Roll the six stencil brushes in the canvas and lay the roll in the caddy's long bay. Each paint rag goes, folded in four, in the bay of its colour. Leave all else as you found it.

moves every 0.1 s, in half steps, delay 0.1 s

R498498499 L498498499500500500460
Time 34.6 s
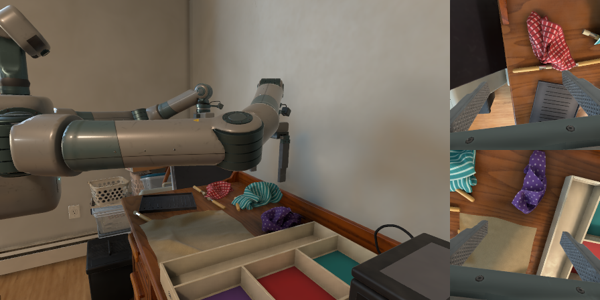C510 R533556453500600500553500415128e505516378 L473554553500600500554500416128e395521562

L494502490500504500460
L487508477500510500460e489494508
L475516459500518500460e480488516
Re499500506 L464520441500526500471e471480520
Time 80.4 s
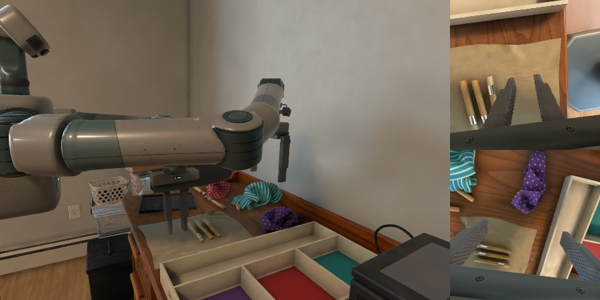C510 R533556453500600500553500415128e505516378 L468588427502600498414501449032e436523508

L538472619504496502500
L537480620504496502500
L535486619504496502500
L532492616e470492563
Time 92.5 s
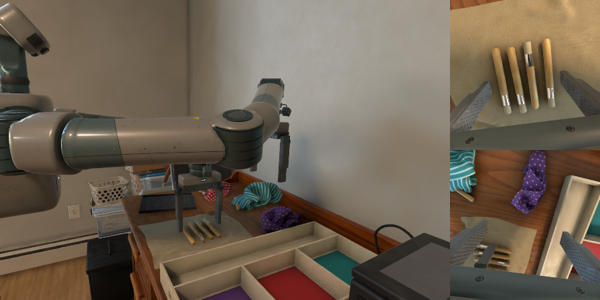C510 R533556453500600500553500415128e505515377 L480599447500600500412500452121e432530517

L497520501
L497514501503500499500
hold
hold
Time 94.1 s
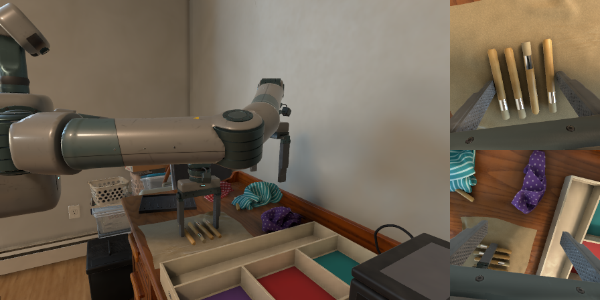C510 R533556453500600500553500415128e505515377 L480603447500600500412500452105e431532516

L497498501500500500497
hold
L498500499500500500497
hold
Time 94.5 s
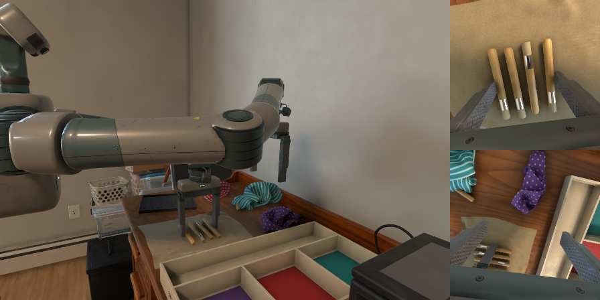C510 R533556453500600500553500415128e505515377 L480603447500600500412500452099e431532516

L497500501500500500497
L497498501
L497498501500500500497
hold
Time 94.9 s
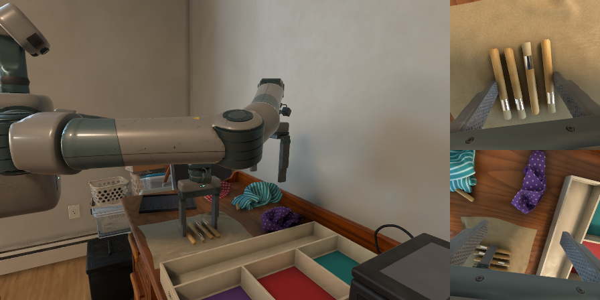C510 R533556453500600500553500415128e505515377 L480603447499600500412500452093e432532516

L497498501500500500497
hold
L497498501501500498497
hold
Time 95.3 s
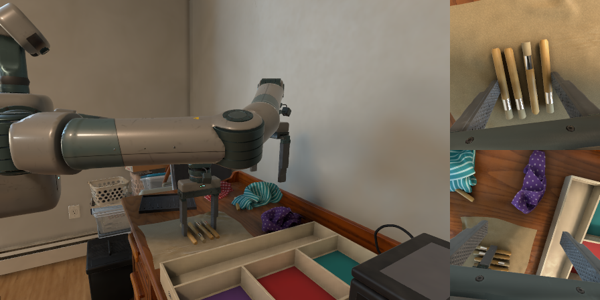C510 R533556453500600500553500415128e505515377 L480603447499600500412500452087e432532516

L497498501500500500497
hold
L498498499500500500497
hold
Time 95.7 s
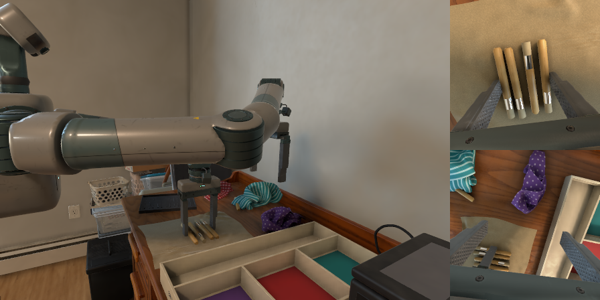C510 R533556453500600500553500415128e505515377 L480603447499600501412500452081e432532516

L497498501500500500497
L497498501
L497498501498500499497
hold
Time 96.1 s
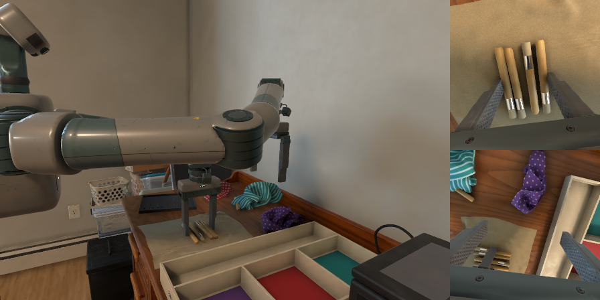C510 R533556453500600500553500415128e505515377 L480603447499600501412500452078e432532516

L497498501500500500497
hold
L497498501500500500497
hold
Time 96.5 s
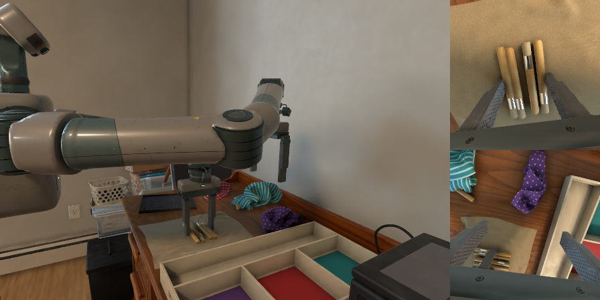C510 R533556453500600500553500415128e505515377 L480603447499600500412500452069e432532516

L497500501500500500497
hold
L498498499500500500497
hold
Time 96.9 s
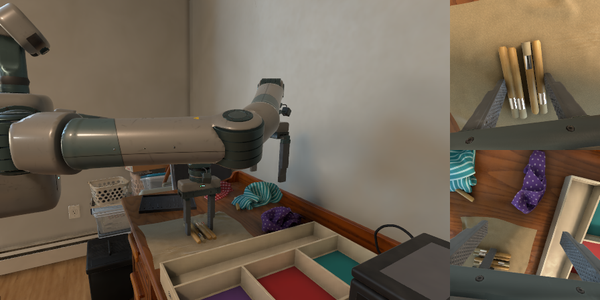C510 R533556453500600500553500415128e505515377 L480603447499600500412500452063e432532516

L497498501501500498497
hold
L497498501500500500497
hold
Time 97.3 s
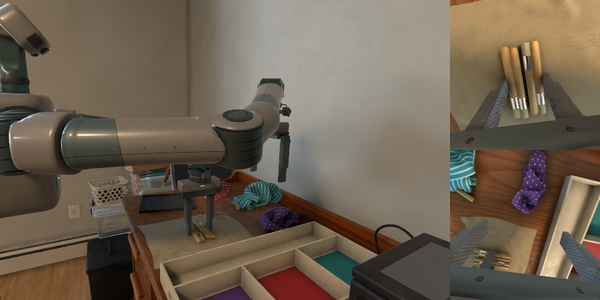C510 R533556453500600500553500415128e505515377 L480603447500600501412500452057e432532516

L497498501500500500497
Le503494499
hold
hold
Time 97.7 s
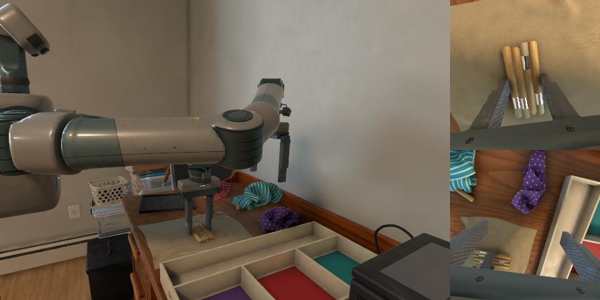C510 R533556453500600500553500415128e505516378 L480603447500600501412500452055e432531516

hold
L498498499
hold
L498500499498500499509
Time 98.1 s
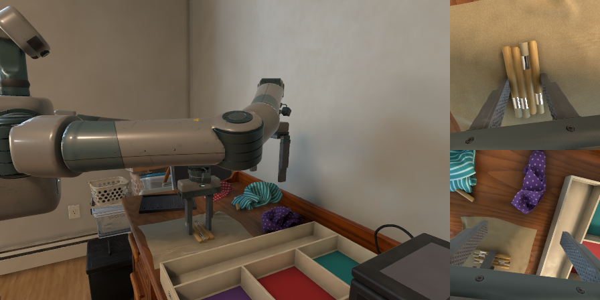C510 R533556453500600500553500415128e505516378 L480603447500600501412500452055e432531516

hold
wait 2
L499498502
hold
hold
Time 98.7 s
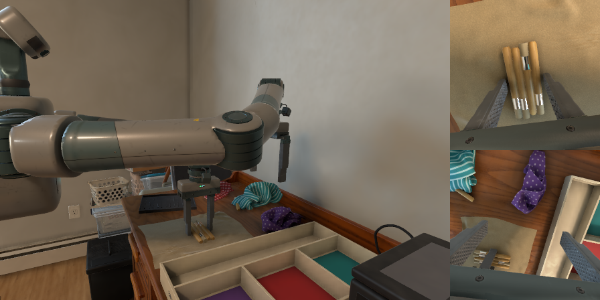C510 R533556453500600500553500415128e505516378 L480603447500600500412500452064e432531517

L497498501
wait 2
L497482501
L497464501
L497452501
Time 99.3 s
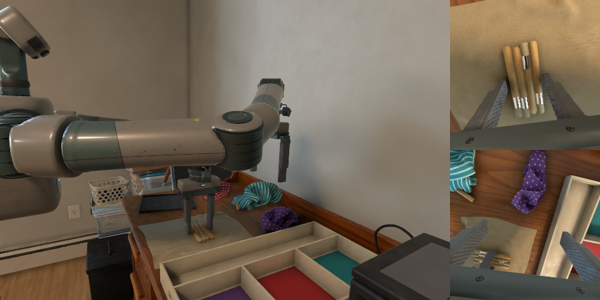C510 R533556453500600500553500415128e505516378 L480601447500600500412500452064e432531517

L496452503
L496466503
hold
hold
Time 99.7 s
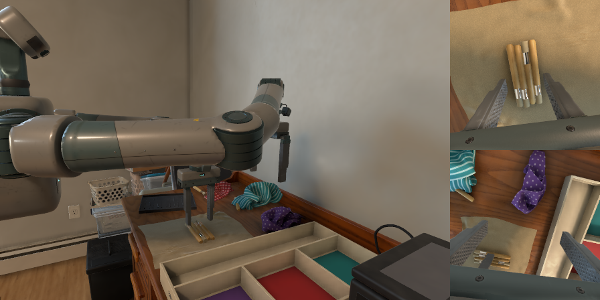C510 R533556453500600500553500415128e505516378 L480594447500600500412500452064e432526517

hold
L496492516500500500466
L492484535
L490474563500498500500
L489468583
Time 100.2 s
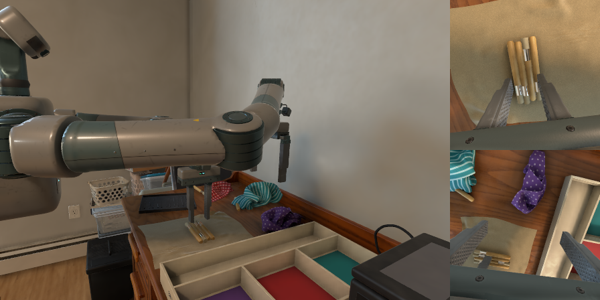C510 R533556453500600500553500415128e505516378 L479592451500600500412500452030e430525522

L488464601
L485466610e452480579
L483468614500498500500e450476580
L479470616
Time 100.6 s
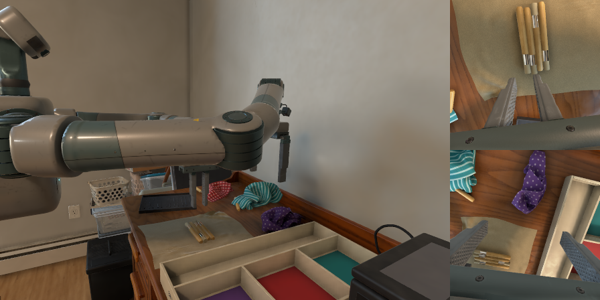C510 R533556453500600500553500415128e505516378 L478587467500600500413500451030e424522533

L481474617502498501500
L484474617
L487482616502498501500
L487490616
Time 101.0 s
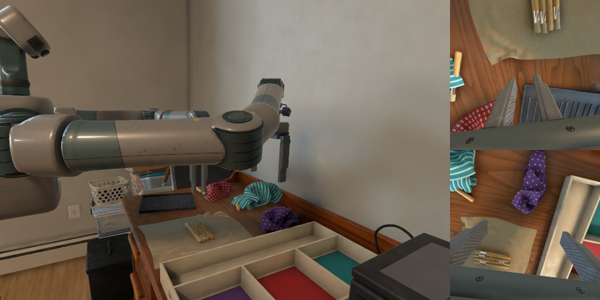C510 R533556453500600500553500415128e505516377 L475582491500600500413500450030e410519549

L487498616500498500500
L484504617500498500500
L484512617e445508545
L484516617500498500500e448506540
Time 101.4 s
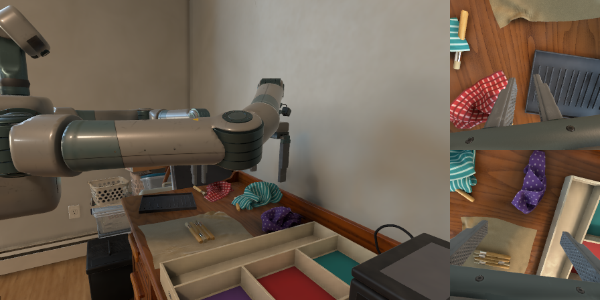C510 R533556453500600500553500415128e505516377 L472582512500600500414500449030e399520559

L487522616e454508534
L487524616502498501500
L487526607503498499500
L489524594
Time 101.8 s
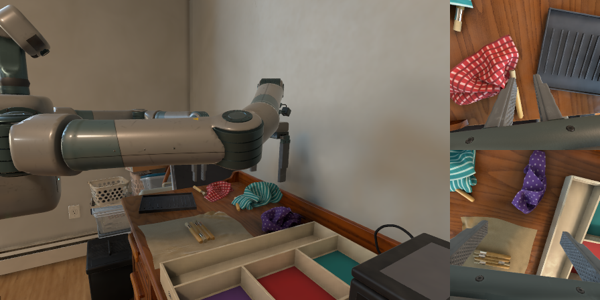C510 R533556453500600500553500415128e505516377 L470586534499600500414499448030e390521566

L490520572501498498500
L491514550
L495508527
hold
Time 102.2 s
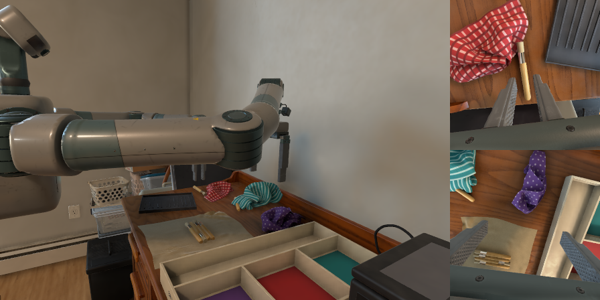C510 R533556453500600500553500415128e505516377 L469589546500600500415500447030e386523568

hold
hold
hold
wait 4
L499506497
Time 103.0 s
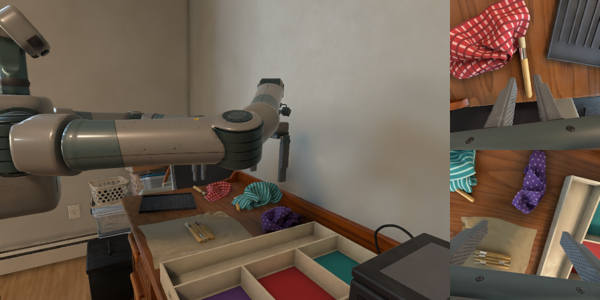C510 R533556453500600500553500415128e505516377 L469590547500600500415500447030e386523568

L500516496
L499530493
L499538493
L498542492
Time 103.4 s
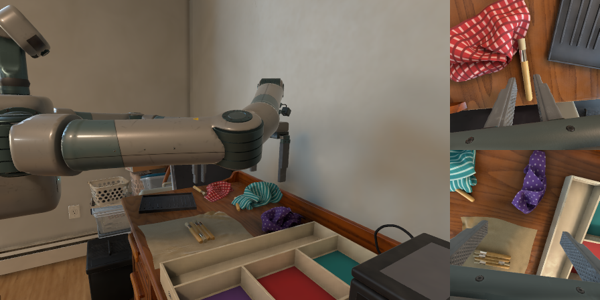C510 R533556453500600500553500415128e505516377 L469595546500600500415500447030e386526568

L498542492500502500500
L498536492
L497528494
L497514496
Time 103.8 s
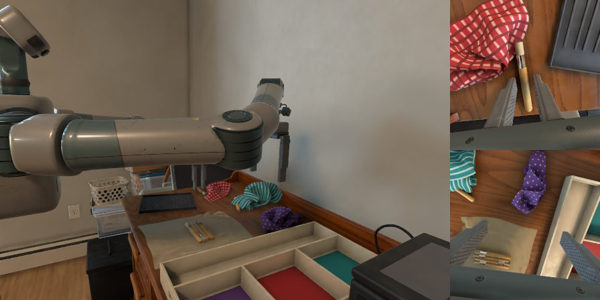C510 R533556453500600500553500415128e505516377 L469601545499600500415500448030e386529567

L498506499
hold
hold
hold
L498498499500500500494
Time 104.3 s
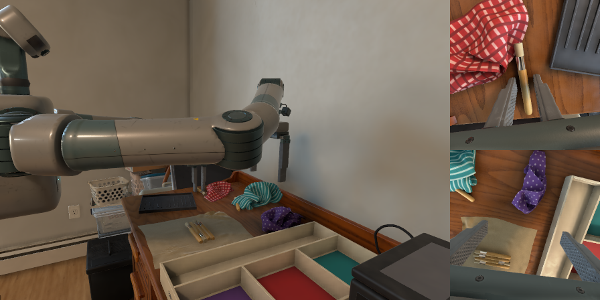C510 R533556453500600500553500415128e505516377 L469603545500600500415500448030e386531567

hold
hold
L498498499500500500494
Le504496497
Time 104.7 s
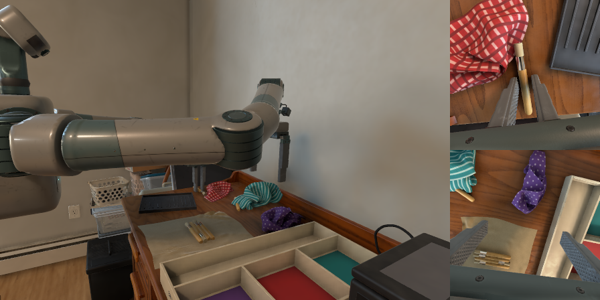C510 R533556453500600500553500415128e505516377 L469603545500600500415500448017e387531567

L498498499500500500494
hold
L498498499500500500495
hold
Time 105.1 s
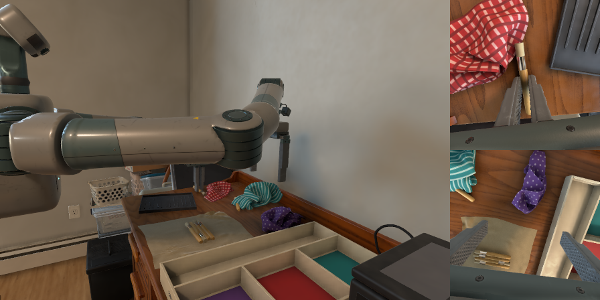C510 R533556453500600500553500415128e505515377 L469603545499600500415500448013e387530567

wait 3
L494482503
L490466506
L490450501
L491446488
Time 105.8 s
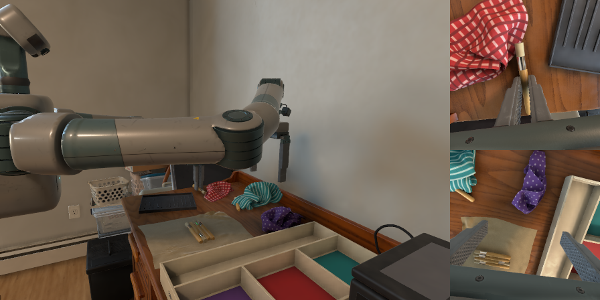C510 R533556453500600500553500415128e505515377 L468600545500600500415500448013e386529568

L495446468
L502448446
L509452421500502500500e533474482
L513458402
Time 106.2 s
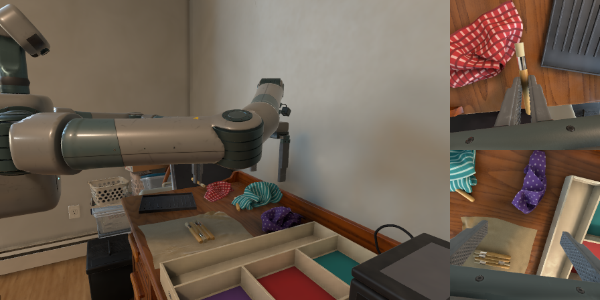C510 R533556453500600500553500415128e505515377 L468591541500600500415500448013e386524568

L517464386
L520468376
L521476375
L520482376e568492446
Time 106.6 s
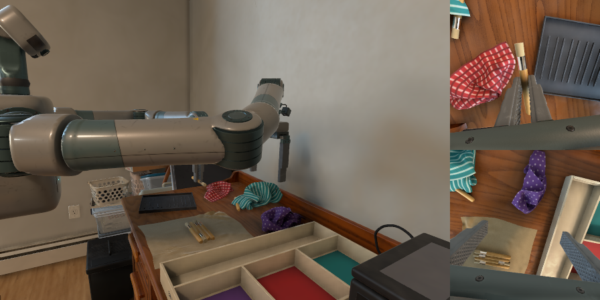C510 R533556453500600500553500415128e505516377 L471584521500600501414500449013e396520562

L516488383498502499500e561492447
L514492391
L513500398
L513504398500502500500
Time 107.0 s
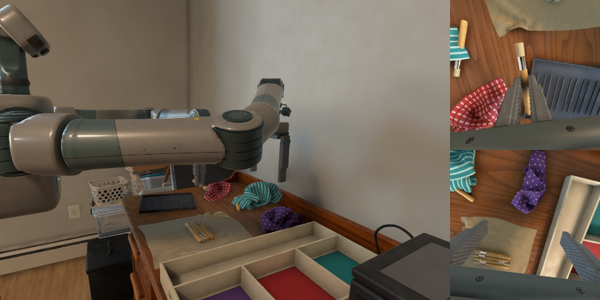C510 R533556453500600500553500415128e505516378 L474581499500600501414500449013e408518552

L514508400
L514512400
L513518402498502499500
L513524402e548514433
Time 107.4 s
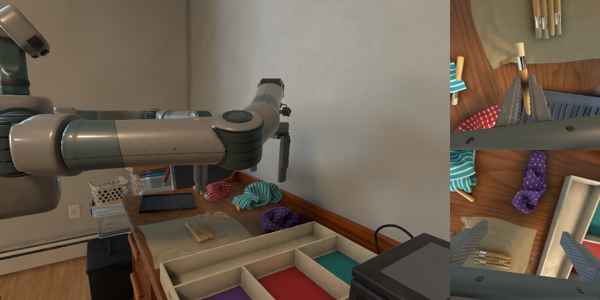C510 R533556453500600500553500415128e505516378 L478583478499600501413500450013e420520538

L513530402
L514532403
L512534408498502499500
L510532419
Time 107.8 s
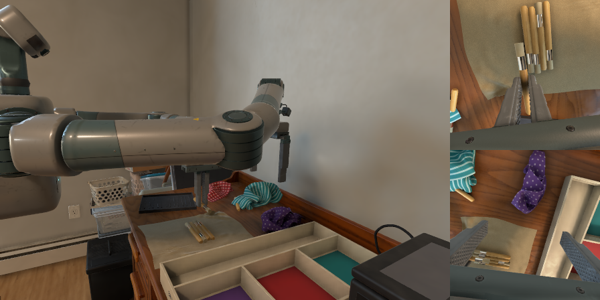C510 R533556453500600500553500415128e505516378 L480588463499600500413500451013e426522528

L507526438
L505520457
L502512476
hold
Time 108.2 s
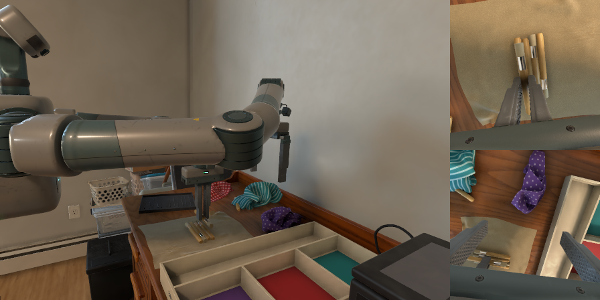C510 R533556453500600500553500415128e505516378 L482594449500600500413500451013e432527517

hold
hold
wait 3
L496498503
hold
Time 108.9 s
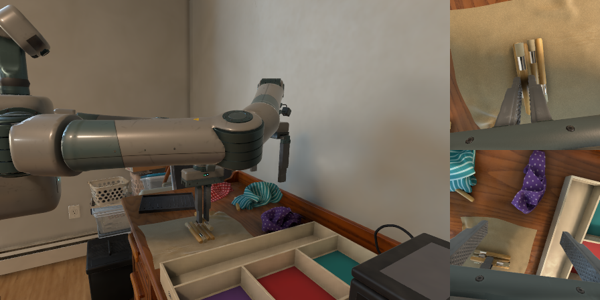C510 R533556453500600500553500415128e505516378 L483594449500600500413500451013e432527517

hold
hold
L497502501
L499508502
L501516503
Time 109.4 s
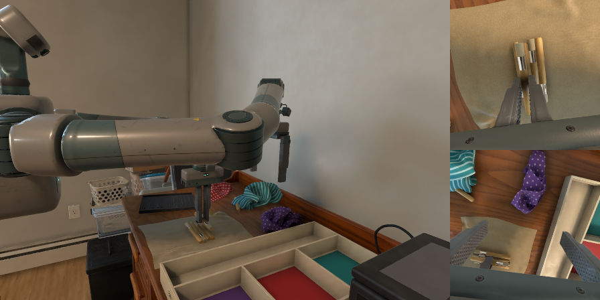C510 R533556453500600500553500415128e505516378 L482595449500600500413500451013e432527517

L502518501
L502518501
L500514500
L497508501
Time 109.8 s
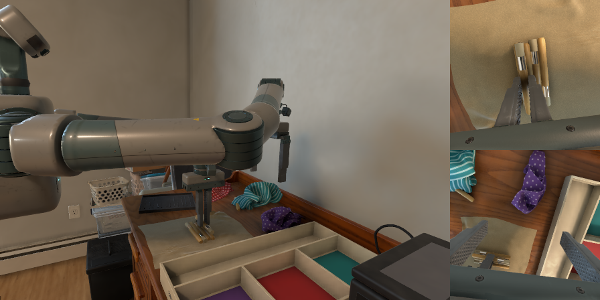C510 R533556453500600500553500415128e505516378 L483599449500600500413500451013e432529517

hold
hold
hold
L497498501502500501515
L497498501502500501509
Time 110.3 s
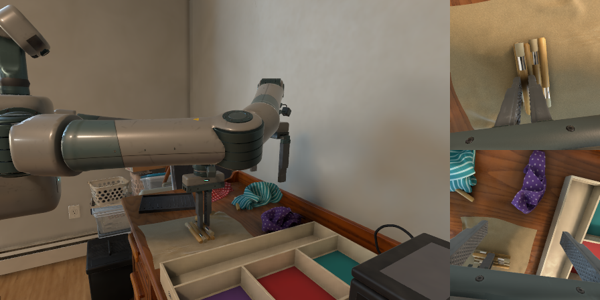C510 R533556453500600500553500415128e505516378 L483599449500600500413500451013e431530517

hold
hold
hold
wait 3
L497482501
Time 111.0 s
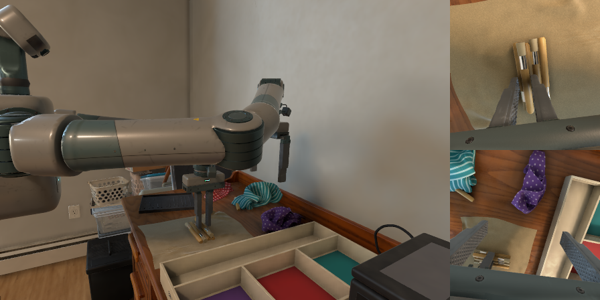C510 R533556453500600500553500415128e505516378 L483599449499600501413500451022e432530517

L497468501499502497500
L498460504499504497500e499474506
L498464508500506500500
L505470516500510500500
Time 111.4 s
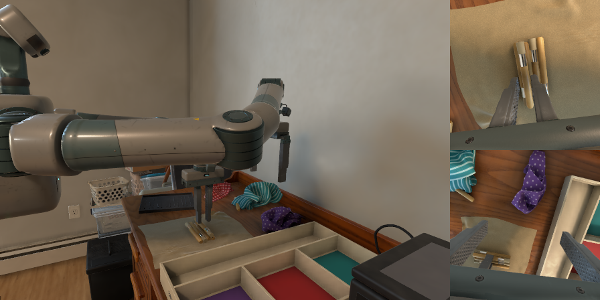C510 R533556453500600500553500415128e505515378 L483594450500600500412500453022e432527517

L510478524500516500500
L517484535500518500500
L523486545500520500500
L533488557500518500500
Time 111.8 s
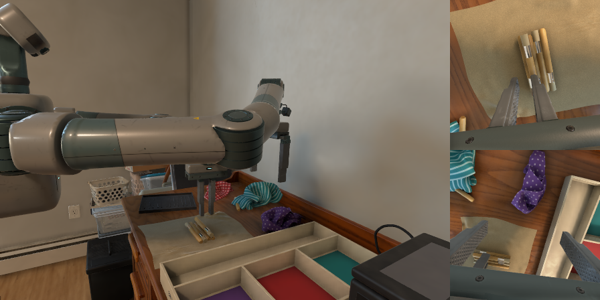C510 R533556453500600500553500415128e505515377 L486590454500600500408500462022e431524519

L541488566500518500500
L550490575501518498500
L556492581501520498500
L563492594501520498500
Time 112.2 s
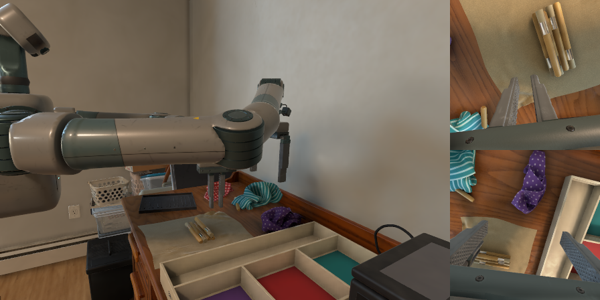C510 R533556453500600500553500415128e505515377 L494589467500600500404500473022e430523522

L564492604501518498500
L565492606501516498500e503490495
L562494598501514498500e510488482
L552494579501512498500
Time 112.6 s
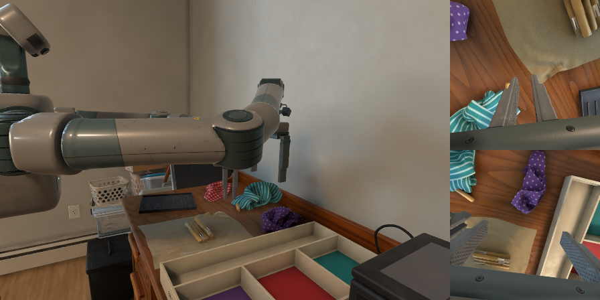C510 R533556453500600500553500415128e505515377 L508587487499600500401499485022e430521522

L537496557501508498500
L520496534
hold
hold
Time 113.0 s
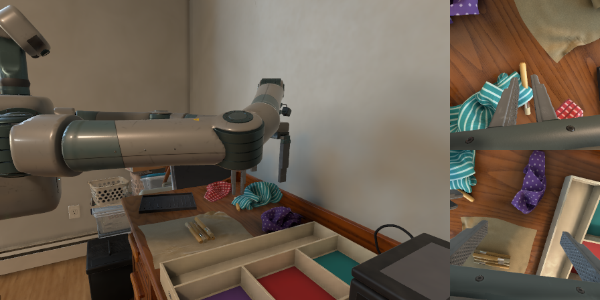C510 R533556453500600500553500415128e505516377 L513587495499600500401500489022e431520519

hold
L500510496501502498505
L503522490
L503538486500504500500
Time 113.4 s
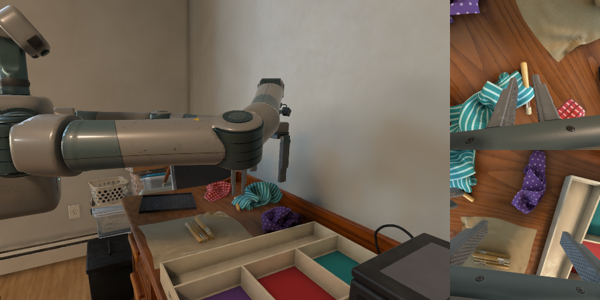C510 R533556453500600500553500415128e505516378 L513588495500600501401500489027e431520519

L503546486500506500497
L500552491
L499552497
L497544501
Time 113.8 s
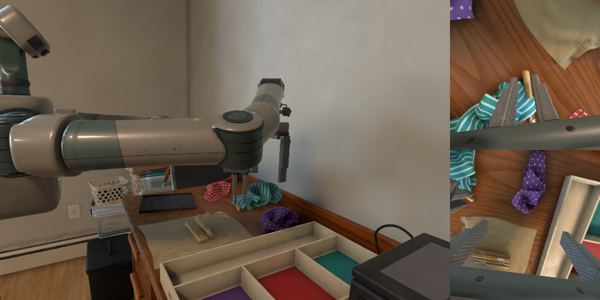C510 R533556453500600500553500415128e505516378 L514598492500600501400500492024e432527516

L498534499
L498518499
hold
hold
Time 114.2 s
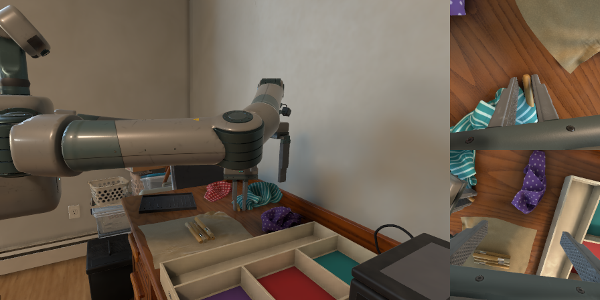C510 R533556453500600500553500415128e505516378 L515603492500600501400500492024e432530516

hold
hold
L496498500500500500476
hold
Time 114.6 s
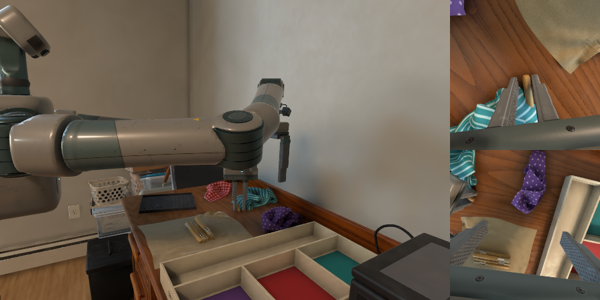C510 R533556453500600500553500415128e505516378 L515603492500600501400500492024e432530516

hold
hold
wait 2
L494498499
L489498494
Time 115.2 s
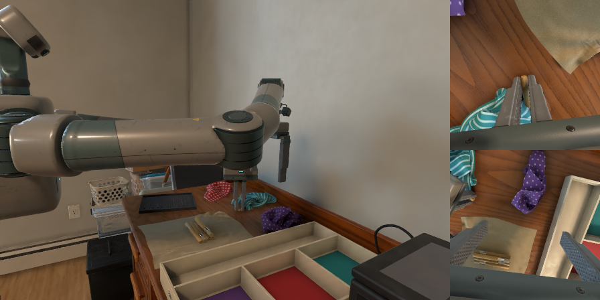C510 R533556453500600500553500415128e505516378 L514603492500600501400500492012e432530516

L484498491
L479498488
L479496488
L480496487
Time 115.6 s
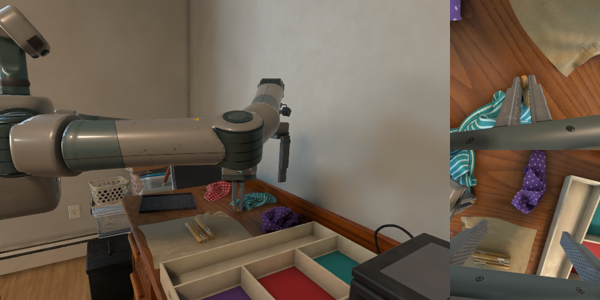C510 R533556453500600500553500415128e505516378 L512603490500600501400500492012e431530519

L481494485e497496505
L484494484e499494502
L485490485
L485490485
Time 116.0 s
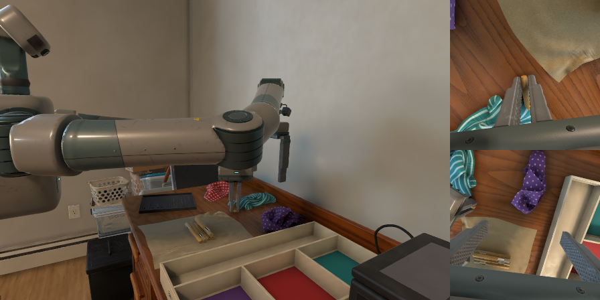C510 R533556453500600500553500415128e505515377 L509602488500600501400500492012e430529520

L486490488
L490492490
hold
hold
